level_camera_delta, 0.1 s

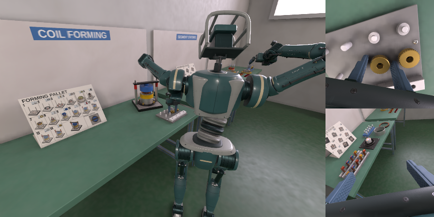R 690 155 1091, 20 47 86, 98 0 -22, 110. L 95 574 1133, 0 100 1, 94 0 34, 48. Base. Camera 599, 1 43 90, 100 -2 0

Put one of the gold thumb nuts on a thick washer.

L500500500500500500460 B500500500
